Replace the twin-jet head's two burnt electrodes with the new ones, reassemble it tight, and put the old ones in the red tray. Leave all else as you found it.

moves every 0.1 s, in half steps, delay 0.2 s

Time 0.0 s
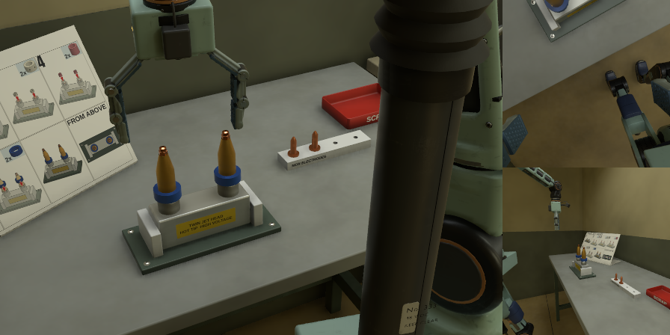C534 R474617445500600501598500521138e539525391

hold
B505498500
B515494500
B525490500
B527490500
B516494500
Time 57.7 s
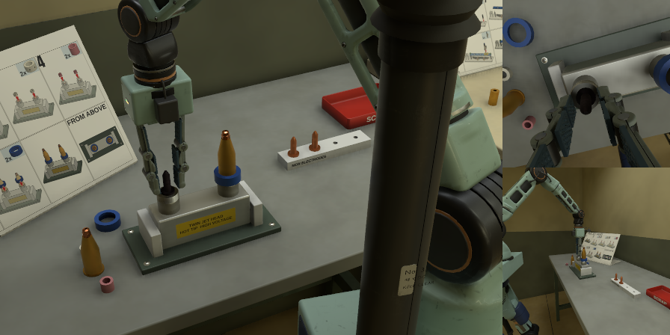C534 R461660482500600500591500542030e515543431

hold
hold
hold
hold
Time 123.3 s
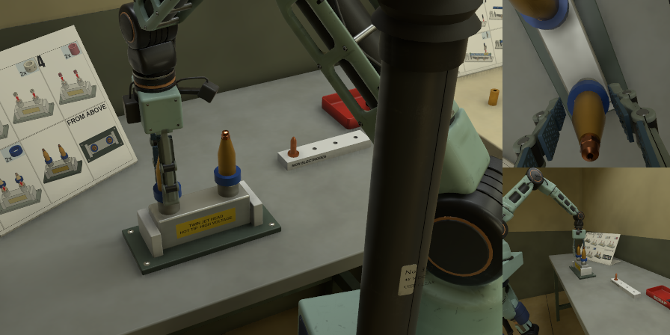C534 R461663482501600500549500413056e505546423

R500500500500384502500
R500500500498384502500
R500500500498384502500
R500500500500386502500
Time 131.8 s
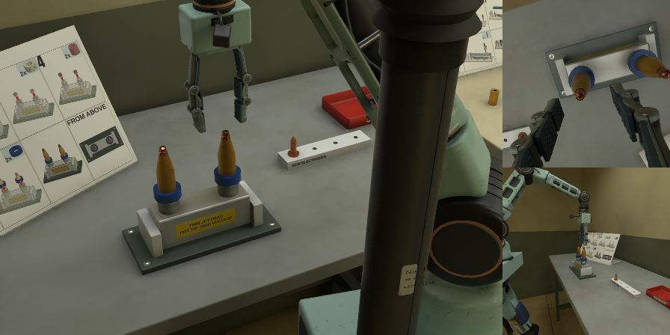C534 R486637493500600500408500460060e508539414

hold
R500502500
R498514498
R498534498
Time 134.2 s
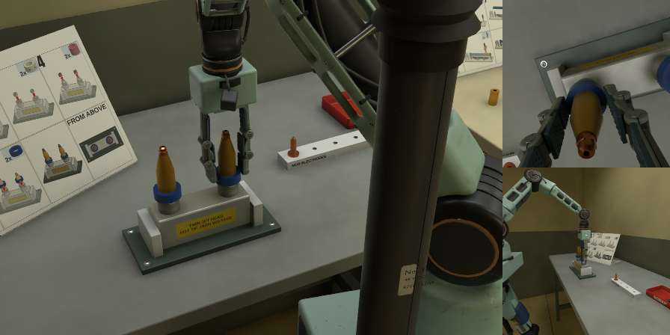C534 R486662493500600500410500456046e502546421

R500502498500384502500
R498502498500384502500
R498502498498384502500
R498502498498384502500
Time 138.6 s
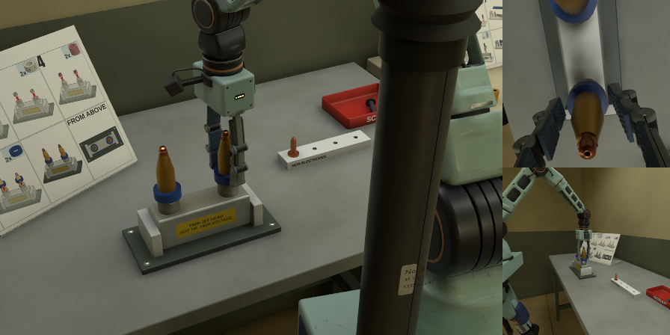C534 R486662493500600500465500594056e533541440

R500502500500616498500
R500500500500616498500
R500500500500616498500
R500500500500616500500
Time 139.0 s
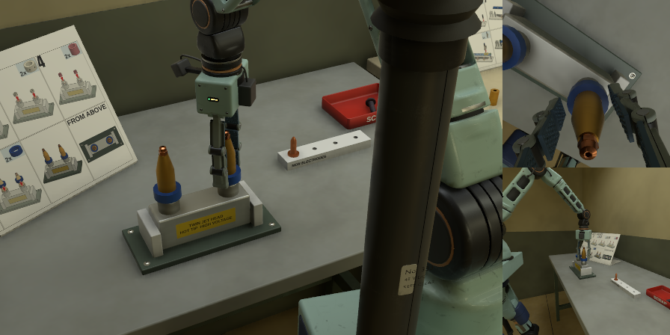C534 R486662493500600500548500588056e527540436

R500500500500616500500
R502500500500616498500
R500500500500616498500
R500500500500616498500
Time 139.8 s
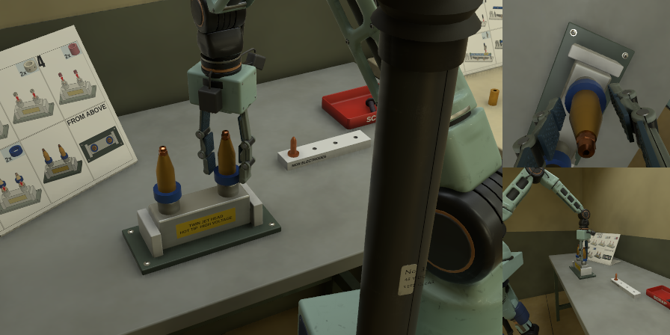C534 R486662493500600500577500437056e516541429

R500500502500614498500
R500500500500616498500
R502502500500618498500
R500502500502614498500e463512476
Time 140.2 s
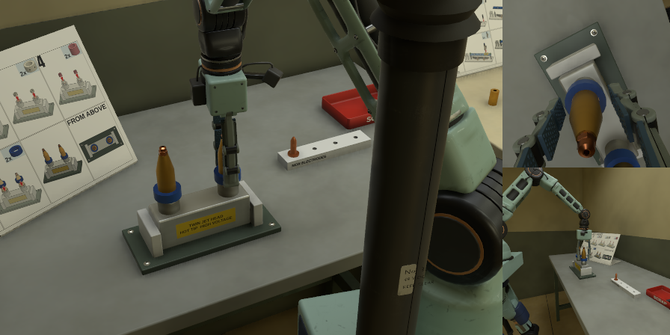C534 R486662493500600499501499400056e510543425

R500500500502614498500
R500500498500614498500
R500500500500608500480
R500500502500568500500
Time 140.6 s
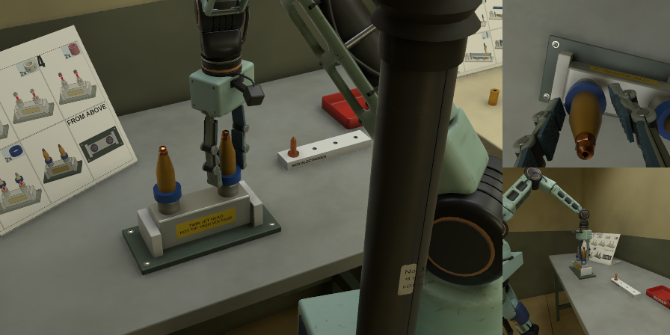C534 R486662493500600500424500435056e503546421

hold
hold
hold
hold
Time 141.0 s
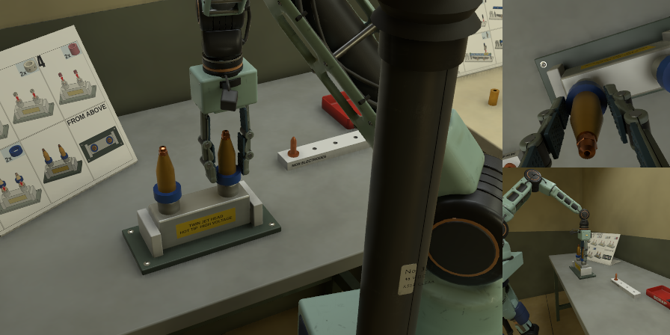C534 R486662493500600499408500460046e501547420

R500500500500492500500
R500500500500452500500
R500500500500408500500
R500500500500388500500
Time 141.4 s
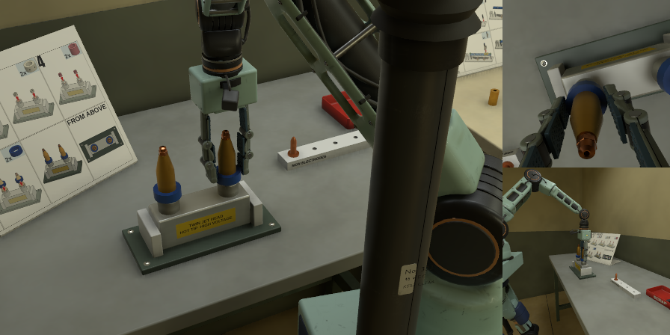C534 R486662493500600500415500447045e502546421

R500500500500386502500
R498500500500384502500
R498500498500384502500
R498500498498386502500
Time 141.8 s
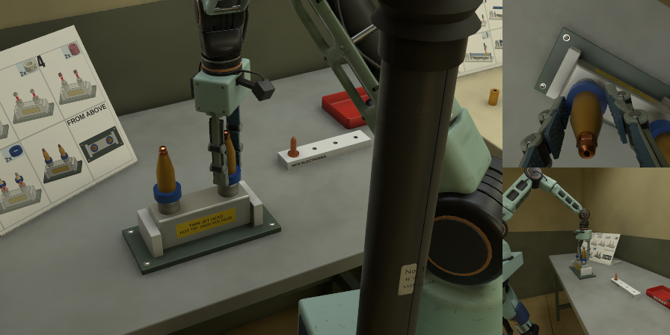C534 R486662493501600500486500401045e509543424

R498502498498384502500
R498502498498386502500
R498502498498384502500
R500502498498384502500
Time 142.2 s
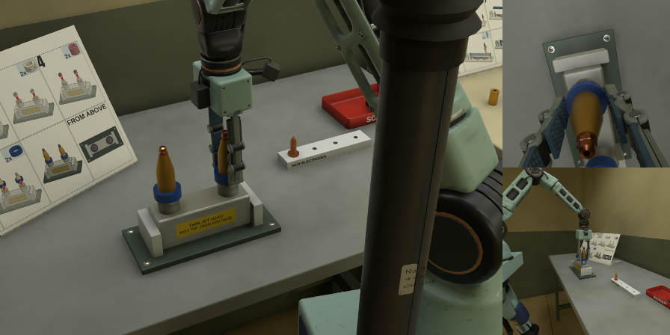C534 R486662493501600501566500425045e515541428

R500502498498384502500
R500502498498386502500
R500502498498384502500
R500502498498386502500
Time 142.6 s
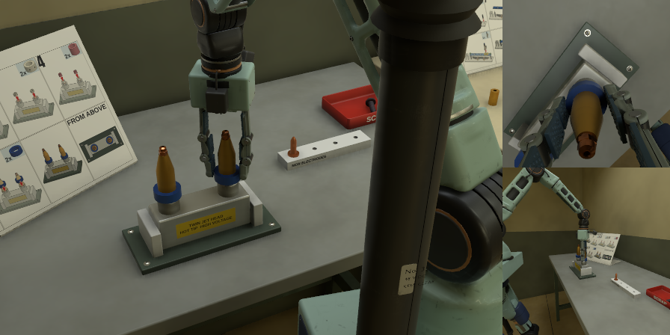C534 R486662493500600501600500503045e521540432

R500502498498386502500
R500502498496384502500
R500502498496382502500
R500502498498384502500e521504517
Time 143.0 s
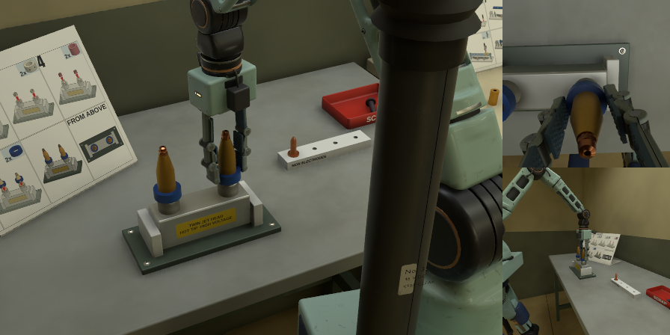C534 R486662493500600501562499578045e527540435

R500502498498386502500
R500502498498386502500
R500502498498384500500
R500502500498384500500
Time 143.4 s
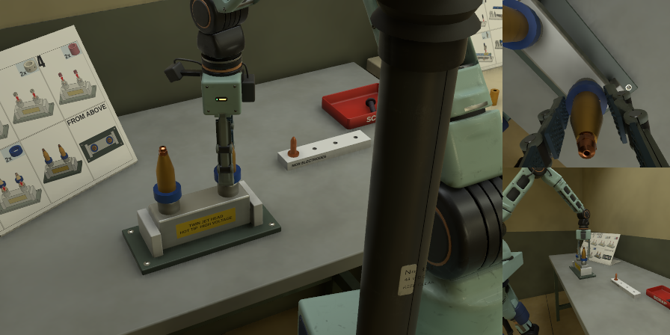C534 R486662493500600501480499598045e532541438

R500502500498384500500
R500502500498384500500
R500502500498382500500
R500502500498384500500
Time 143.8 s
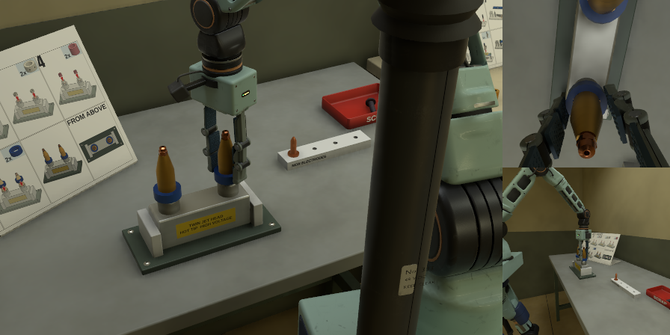C534 R486662493500600501412499548045e538542443

R500502500498386500500
R498502500498386502500
R498500500500394502514
R498500500500432502510
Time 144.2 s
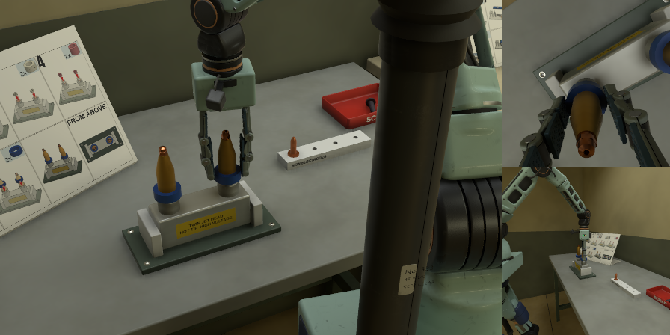C534 R486662493500600500407500463045e544545448

hold
hold
hold
R502500500500500500500
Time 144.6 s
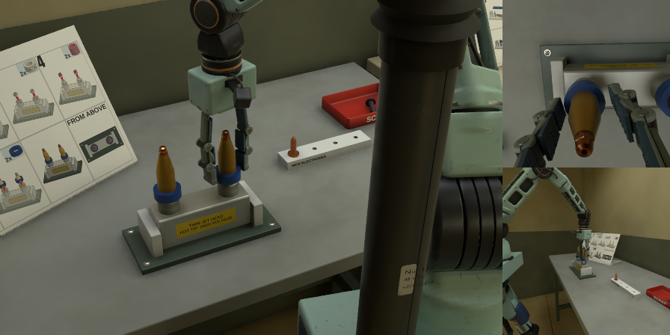C534 R486662493500600500422500437056e546546450

hold
R500500500
hold
R500502500500508500500
R500502500500548500500
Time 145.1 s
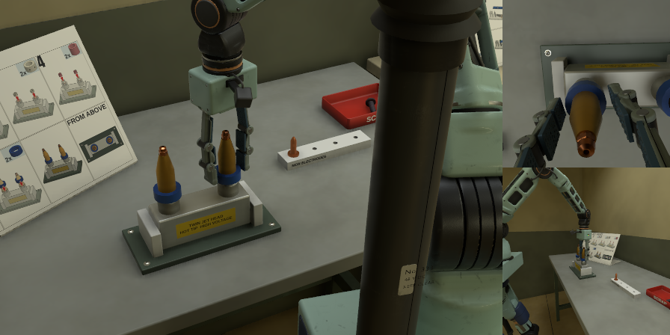C534 R486662493500600500422500437056e547546450

R500500500498592498500
R498498500498612498500
R500500500500616498500
R500500500500614498500
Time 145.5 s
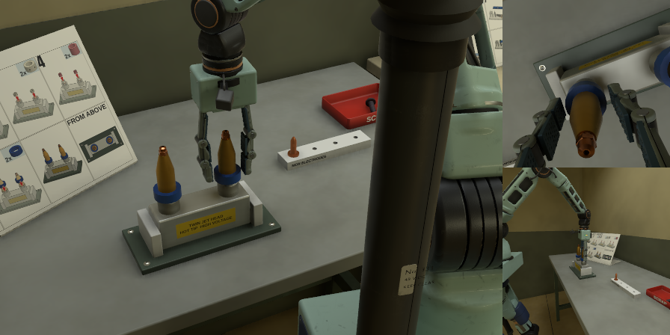C534 R486662493500600499401500490056e542544447

R500500500500616498500
R500500500500618498500
R500500498500614498500
R500502500500616498500
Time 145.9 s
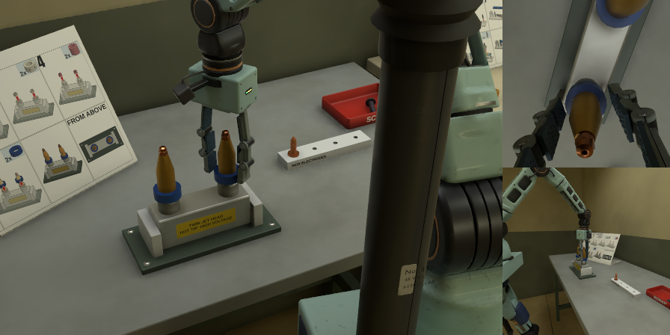C534 R486662493500600500428500569056e536542442

R500500500500616498500
R500500500500614498500
R500500500500616498500
R500500500500616498500
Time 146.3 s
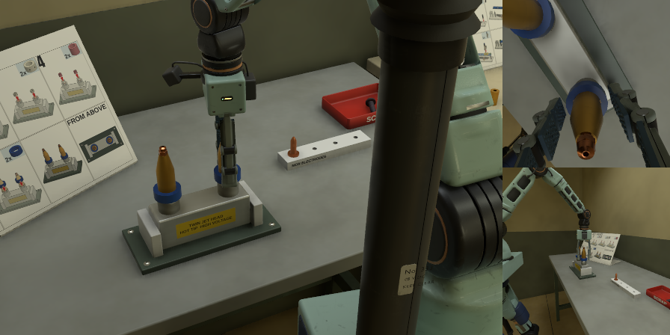C534 R486662493500600500506500600056e531541438

R500500500500616498500
R500500500500614498500
R500500500500614498500
R500500500500618498500
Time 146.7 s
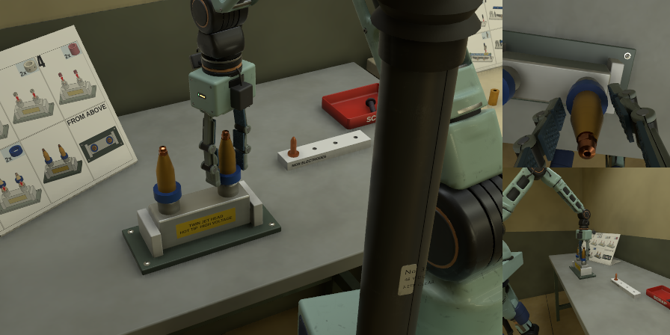C534 R486662493500600500580500559056e525541435

R500502500500616498500
R500502500500616498500
R500500500502616498500e469502477
R500500500502616498500
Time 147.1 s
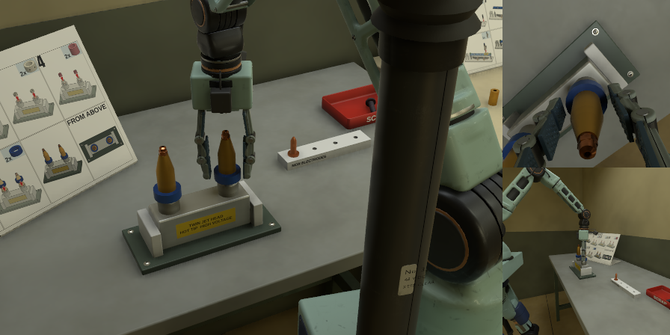C534 R486662493500600500597500476056e519541431

R500500498500616500500
R502500500500614500500
R502500500500618498500
R498500500500614498500
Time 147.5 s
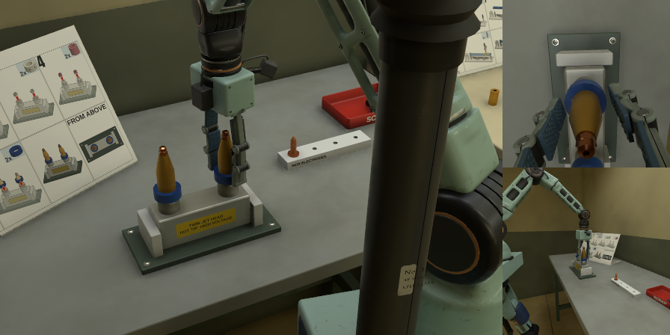C534 R486662493500600500543500410056e513542427

R498500500502614498500
R500500500502616498500
R500500500500614500500
R500502500500614500500
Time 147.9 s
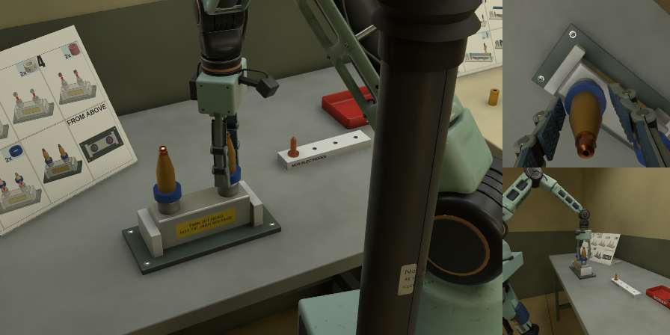C534 R486662493500600500459500409056e507544423

R500500500500608498480
R500500500500566498500
hold
R500500500500502500500
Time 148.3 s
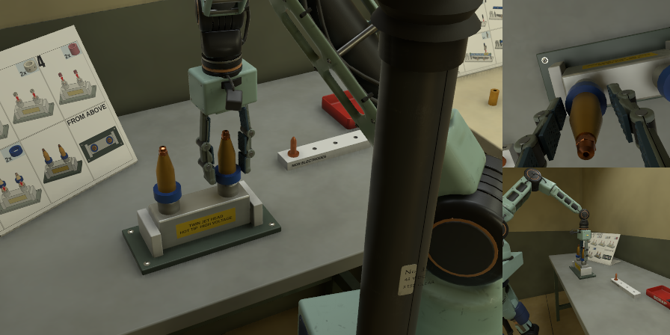C534 R486662493500600500409500459045e501547420

hold
hold
R500500500500492500500
R500500500500452500500
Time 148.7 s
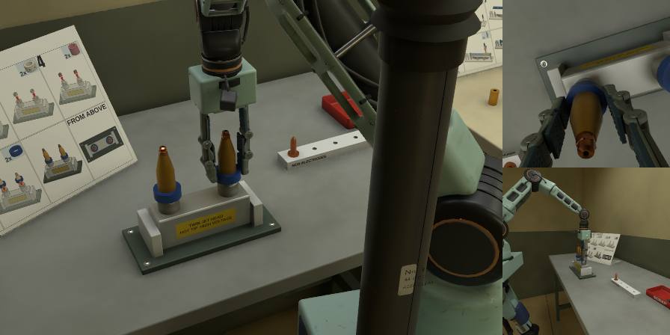C534 R486662493500600500408500460045e501547420

R500500500500408502500
R500500498500386502500
R500502498498386502500
R500502498498386502500
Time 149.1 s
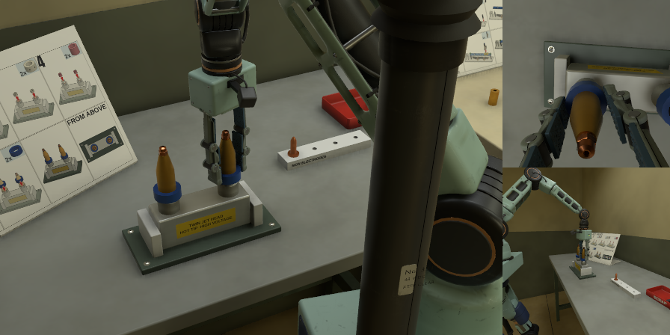C534 R486662493500600500445501416044e506544422

R500502498498384502500
R500502498498382502500
R500502498498384502500
R500502498498386502500
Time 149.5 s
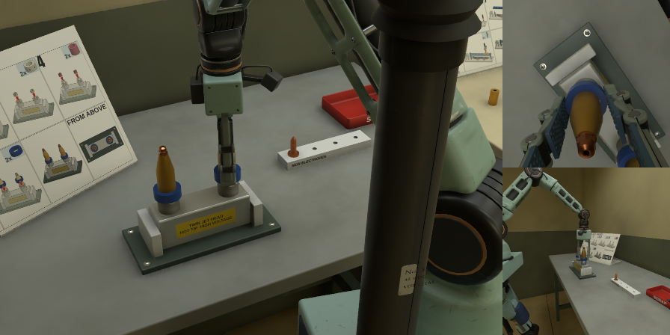C534 R486662493501600501529501404044e512542426

R500502498496384502500e521498517
R500502498496386500500
R500502498498384500500
R500502498498384500500
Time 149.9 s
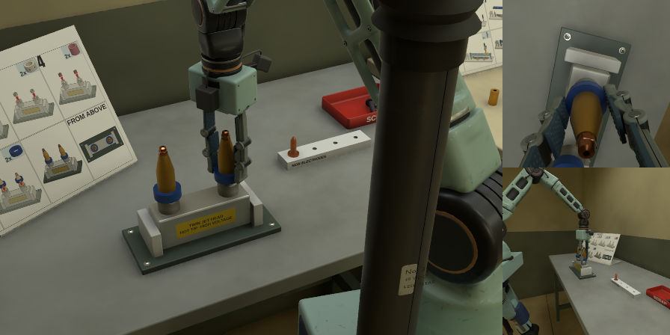C534 R486662493500600501592500460044e518541429

R500502498498386500500
R500502498498384500500
R500502498498386500500
R500502498498386500500
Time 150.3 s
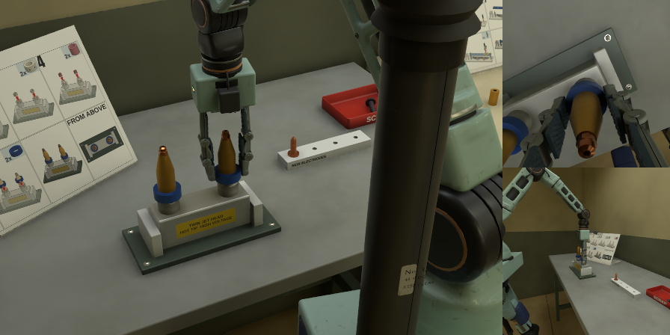C534 R486662493500600501589499545044e523540433

R500502498498384500500
R500502498498384500500
R500502498498384500500
R500502498498382500500
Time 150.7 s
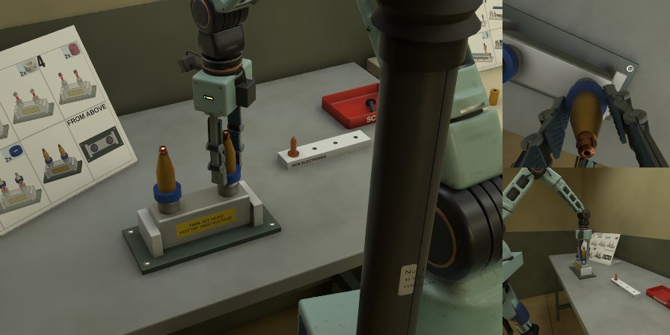C534 R486662493500600501524499597044e529540437

R500502498498386500500
R500502498498386502500
R500502500498382502500
R500502500498382502500
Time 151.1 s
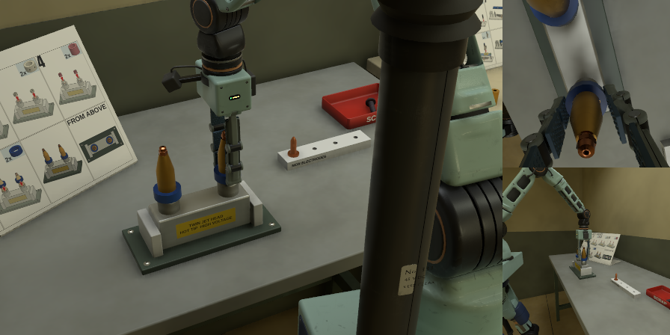C534 R486662493500600501441499581044e535541441

R500502500498384502500
R500502500498386502500
R500502500498382502500
R498502500498384502500e525512521
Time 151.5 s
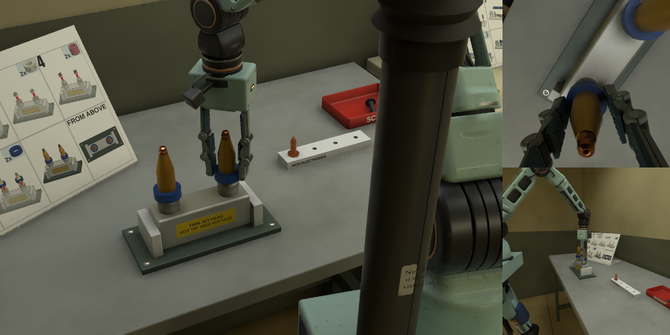C534 R486662493500600500400500506044e541544445

R498502500498392502515
R498502500498432502511
R500500500500474502500
hold
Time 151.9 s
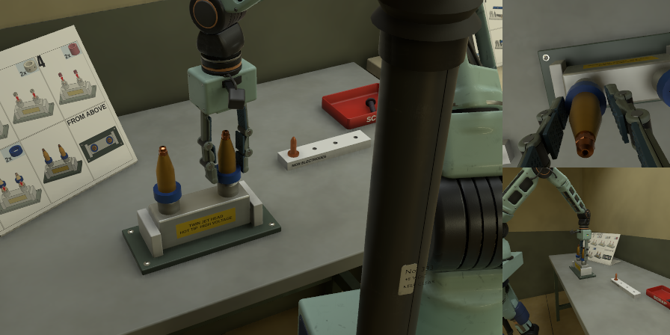C534 R486662493500600500421500438056e545546449

R500500500
hold
hold
hold
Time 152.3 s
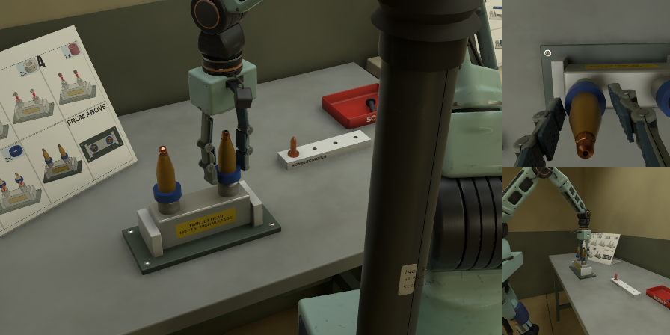C534 R486662493500600500422500437056e546546449

R500500500498550500500
R500500500498598498500
R498500500500612498500
R500500498500614498500
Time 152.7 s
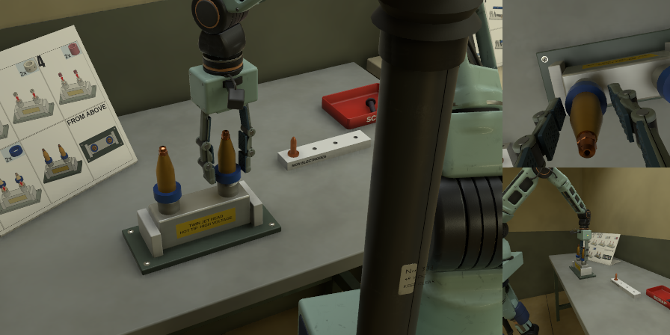C534 R486662493500600499405500468056e543545448

R502500498500616498500
R500500500500618498500
R500500500500614498500
R500500500500614498500
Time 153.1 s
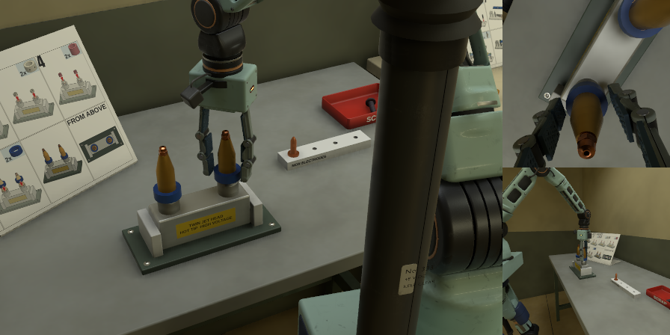C534 R486662493500600500415500553056e537542443

R500500500500614498500
R500500500500616498500
R500500500500616498500
R500500500500616498500
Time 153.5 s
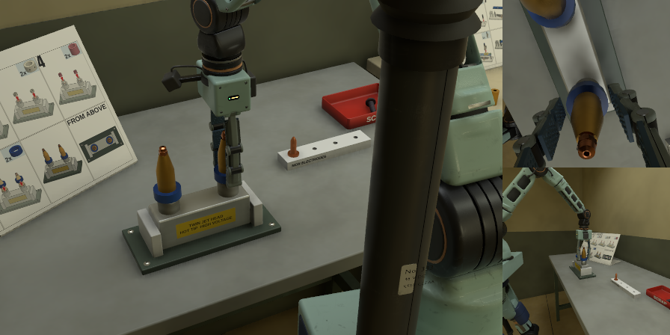C534 R486662493500600500485500599056e531541439

R500500500500614498500
R500500500500616498500
R500500500500616498500
R500500500500616500500
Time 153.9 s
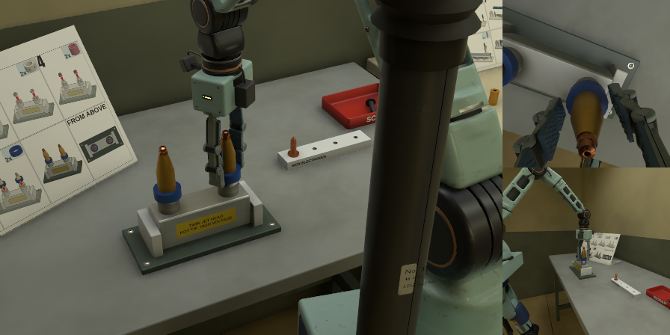C534 R486662493500600500566500575056e526540435

R500502500500614500500
R500500500500618498500
R500500500500614498500
R500500500500616498500
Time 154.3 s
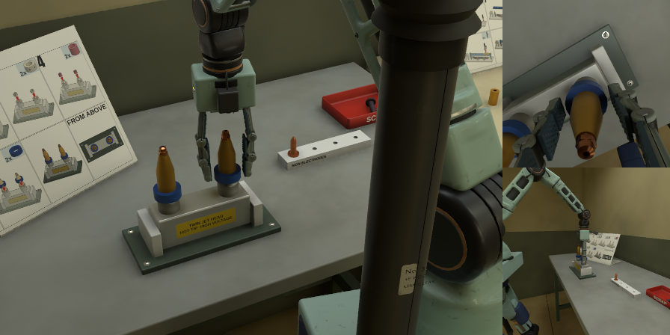C534 R486662493500600500600500498056e521541432

R502502500500616498500
R500500500500614498500
R500500500500616498500
R500500500502616498500
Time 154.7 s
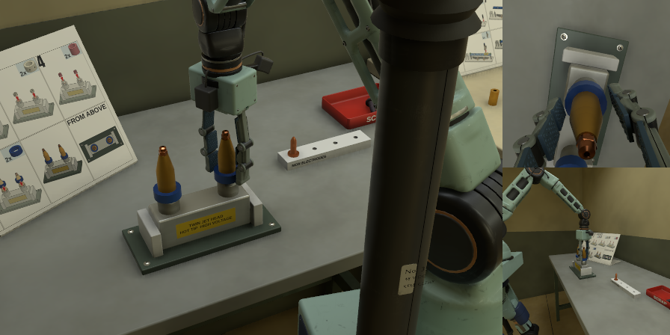C534 R486662493500600499562499422056e515542428

R500500500502614498500
R500500498500616498500
R500500500500616500500
R500500502502618500500
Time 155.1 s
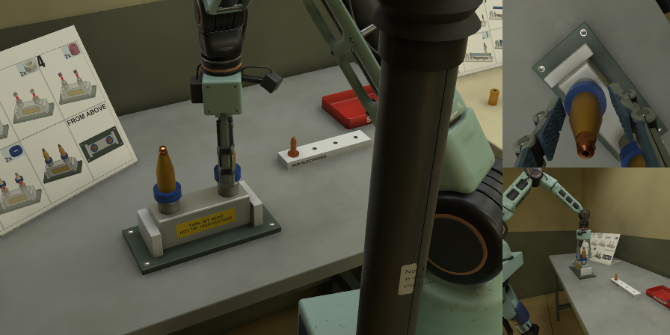C534 R486662493500600500481500402056e509543424

R500502500500614498500e463518478
R500500500500606498480
R498500500500566498500
R500500500500524500500
